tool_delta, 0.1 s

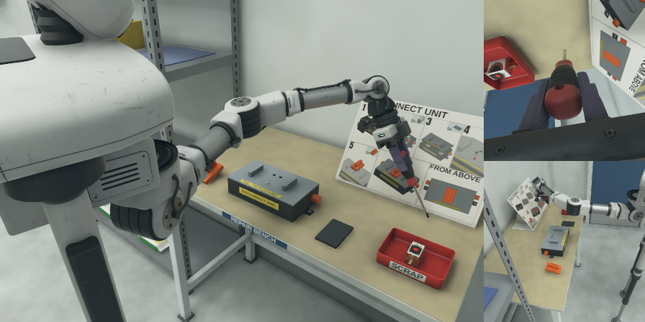R 433 484 844, 40 84 -36, 66 0 75, 31. Base. Camera 649, -1 48 88, 100 3 0

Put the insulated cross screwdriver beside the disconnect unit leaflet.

R536503521499500500491 B500500500
